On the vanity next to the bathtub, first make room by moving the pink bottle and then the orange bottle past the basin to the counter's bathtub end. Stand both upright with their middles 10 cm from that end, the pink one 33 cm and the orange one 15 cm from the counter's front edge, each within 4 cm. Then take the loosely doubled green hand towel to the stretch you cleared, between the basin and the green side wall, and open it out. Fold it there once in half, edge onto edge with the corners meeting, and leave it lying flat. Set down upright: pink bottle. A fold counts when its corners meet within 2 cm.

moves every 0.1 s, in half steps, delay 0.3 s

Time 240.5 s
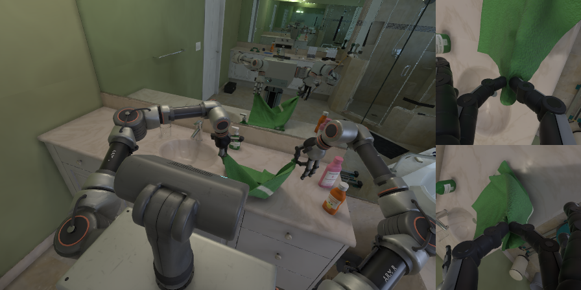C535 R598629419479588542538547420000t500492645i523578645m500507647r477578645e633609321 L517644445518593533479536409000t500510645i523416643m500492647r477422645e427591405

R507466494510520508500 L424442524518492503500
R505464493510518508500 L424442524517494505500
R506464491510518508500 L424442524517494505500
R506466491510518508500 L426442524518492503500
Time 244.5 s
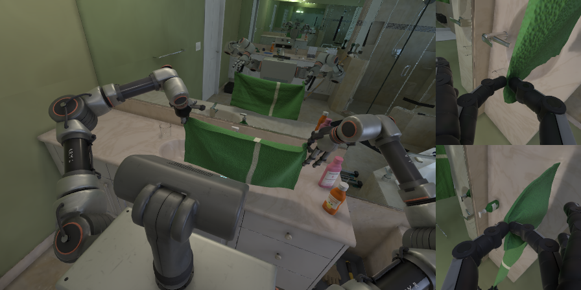C535 R602608415488574566497566425000t500492645i523578645m500507647r477578645e638604310 L471608461505574567488567427000t500509645i523416643m500491648r477422645e392578390

hold
hold
hold
hold
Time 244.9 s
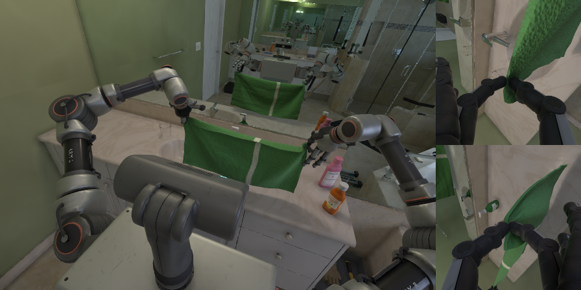C535 R602608415488574566497566425000t500492645i523578645m500507647r477578645e638604310 L471608461505574567488567427000t500509645i523416643m500491648r477422645e392578390

hold
hold
hold
hold
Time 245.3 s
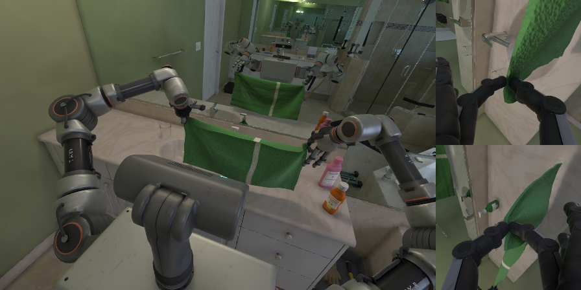C535 R602608415488574566497566425000t500492645i523578645m500507647r477578645e638604310 L471608461505574567488567427000t500509645i523416643m500491648r477422645e392578390

hold
hold
hold
hold
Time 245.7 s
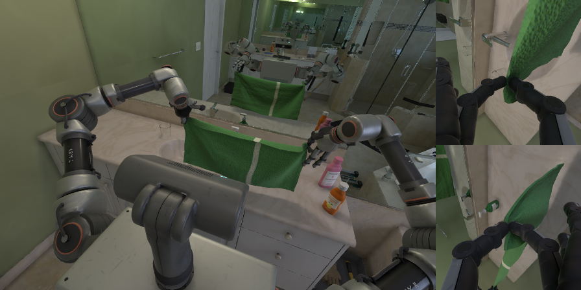C535 R602608415488574566497566425000t500492645i523578645m500507647r477578645e638604310 L471608461505574567488567427000t500509645i523416643m500491648r477422645e392578390

hold
hold
hold
hold
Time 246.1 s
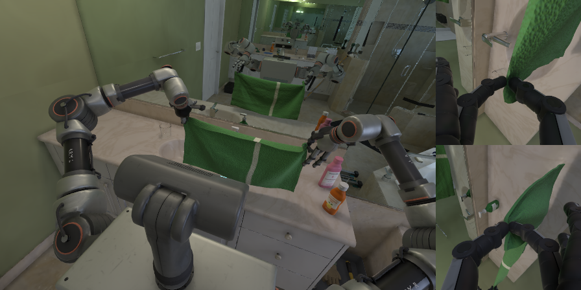C535 R602608415488574566497566425000t500492645i523578645m500507647r477578645e638604310 L471608461505574567488567427000t500509645i523416643m500491648r477422645e392578390

hold
hold
hold
hold
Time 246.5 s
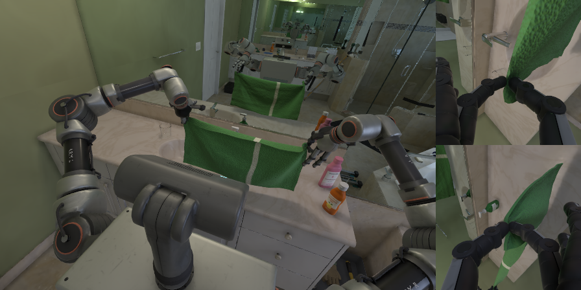C535 R602608415488574566497566425000t500492645i523578645m500507647r477578645e638604310 L471608461505574567488567427000t500509645i523416643m500491648r477422645e392578390

hold
hold
hold
hold
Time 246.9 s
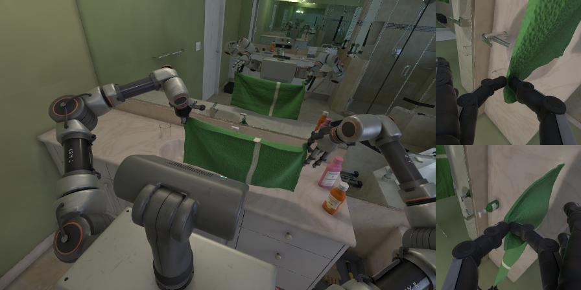C535 R602608415488574566497566425000t500492645i523578645m500507647r477578645e638604310 L471608461505574567488567427000t500509645i523416643m500491648r477422645e392578390

hold
hold
hold
hold
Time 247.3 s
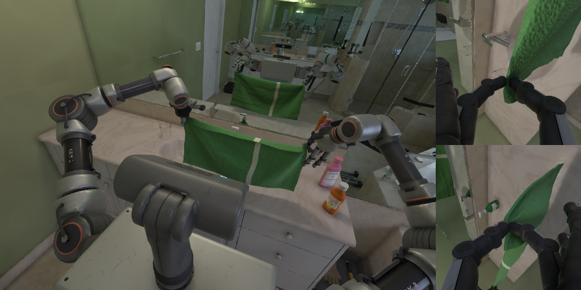C535 R602608415488574566497566425000t500492645i523578645m500507647r477578645e638604310 L471608461505574567488567427000t500509645i523416643m500491648r477422645e392578390

hold
hold
hold
hold
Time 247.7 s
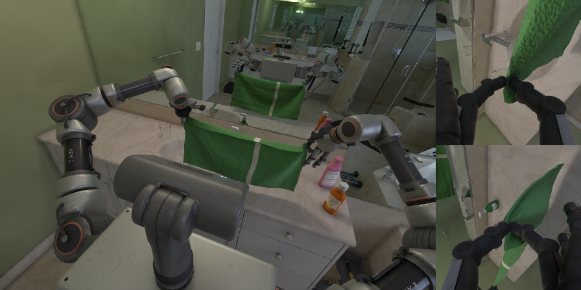C535 R602608415488574566497566425000t500492645i523578645m500507647r477578645e638604310 L471608461505574567488567427000t500509645i523416643m500491648r477422645e392578390

hold
hold
hold
hold
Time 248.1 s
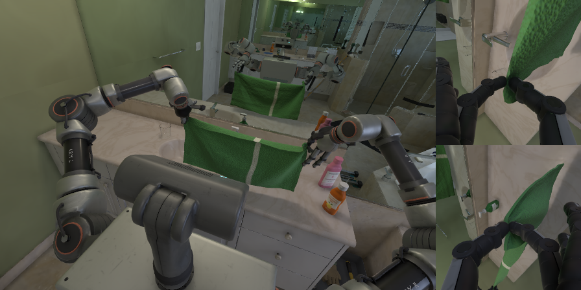C535 R602608415488574566497566425000t500492645i523578645m500507647r477578645e638604310 L471608461505574567488567427000t500509645i523416643m500491648r477422645e392578390

hold
hold
hold
hold
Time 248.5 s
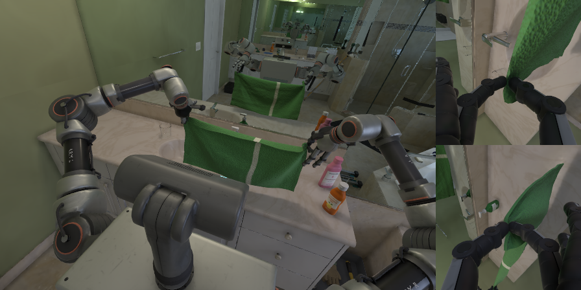C535 R602608415488574566497566425000t500492645i523578645m500507647r477578645e638604310 L471608461505574567488567427000t500509645i523416643m500491648r477422645e392578390

B500501500
B500506500
B499512500
B499519500
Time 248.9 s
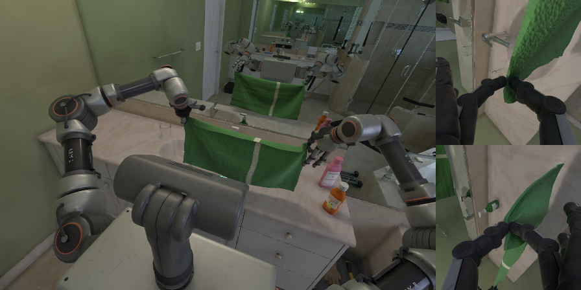C535 R602608415488574566497566425000t500492645i523578645m500507647r477578645e638604310 L471608461505574567488567427000t500509645i523416643m500491648r477422645e392578390

B501526500
B500533500
B499539500
B500544500
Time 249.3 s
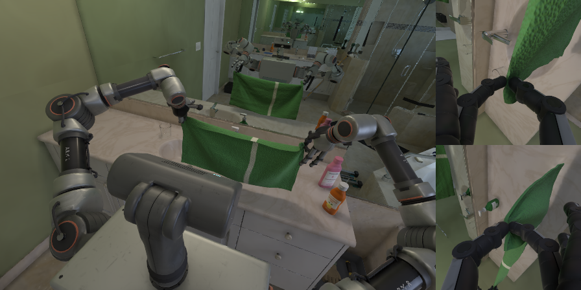C535 R598608416487574566497566425000t500492645i523578645m500507647r477578645e634604311 L467608462505574567488567427000t500509645i523416643m500491648r477422645e388578392

B500549500
B500554499
B500558499
B499561500
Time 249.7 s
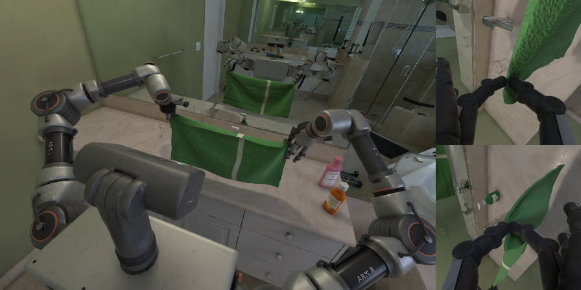C535 R582608422487574566497566425000t500492645i523578645m500507647r477578645e617604317 L451608467505574567488567427000t500509645i523416643m500491648r477422645e371578397

B499564500
B500567500
B500569500
B500570500
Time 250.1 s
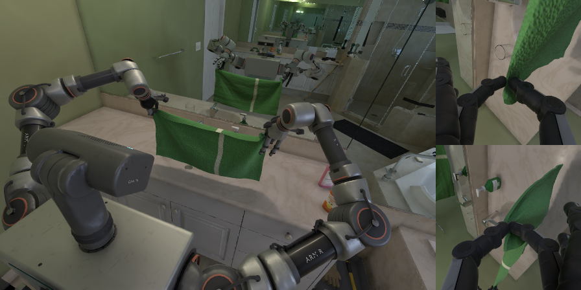C535 R554608432488574566497566425000t500492645i523578645m500507647r477578645e586604328 L423608477505574567488567427000t500509645i523416643m500491648r477422645e340578408

B499570499
B499569499
B500568500
B500567500
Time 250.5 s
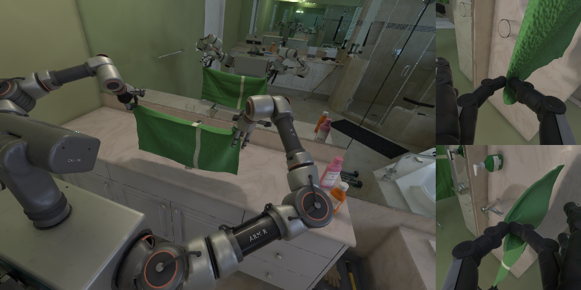C535 R528608441488574566497566425000t500492645i523578645m500507647r477578645e564604335 L397608486505574567488567427000t500509645i523416643m500491648r477422645e318578416

B499565500
B499562500
B500558500
B500554500
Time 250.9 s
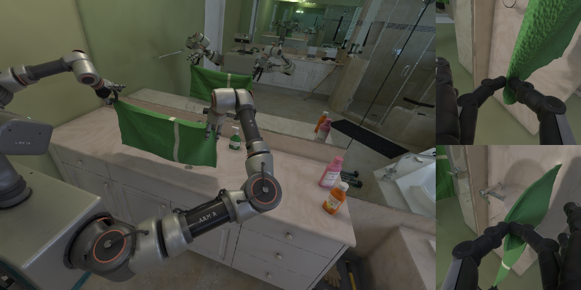C535 R499607450488574566497566425000t500492645i523578645m500507647r477578645e535604345 L368608496505574567488567427000t500509645i523416643m500491648r477422645e289578426

B499549499
B499544499
B500539500
B500533500
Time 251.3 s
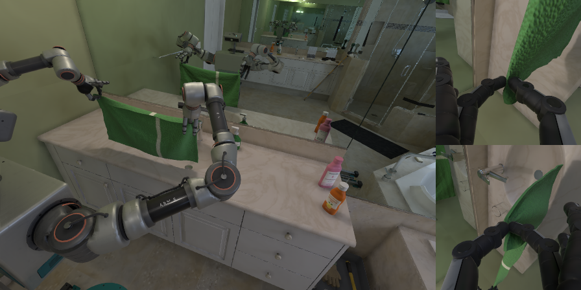C535 R471607460488574566497566425000t500492645i523578645m500507647r477578645e505604355 L340608506506574567488567427000t500509645i523416643m500491648r477422645e259578436

B500527500
B500520500
B500513500
B500507500
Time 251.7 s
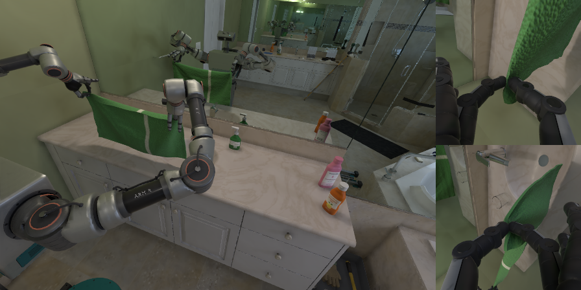C535 R457607465488574566497566425000t500492645i523578645m500507647r477578645e493604359 L326608510506574567488567427000t500509645i523416643m500491648r477422645e247578441

hold
hold
hold
hold
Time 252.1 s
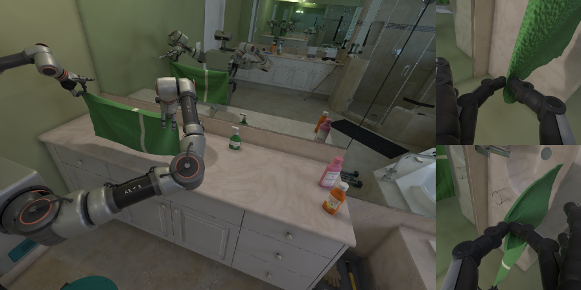C535 R451607467488574566497566425000t500492645i523578645m500507647r477578645e487604361 L320608513506574567488567427000t500509645i523416643m500491648r477422645e241578443

hold
hold
hold
hold
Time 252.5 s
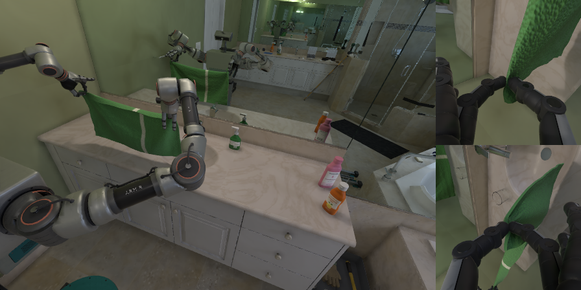C535 R451608467488574566497566425000t500492645i523578645m500507647r477578645e487604361 L320608513505574567488567427000t500509645i523416643m500491648r477422645e241578443

hold
hold
hold
hold
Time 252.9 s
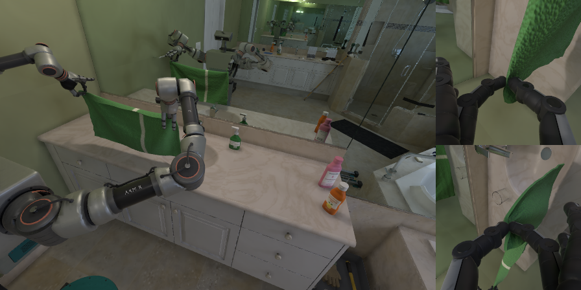C535 R451608467488574566497566425000t500492645i523578645m500507647r477578645e487604361 L320608513506574567488567427000t500509645i523416643m500491648r477422645e241578443

hold
hold
hold
R489500511502500501500 L489500511502498501500
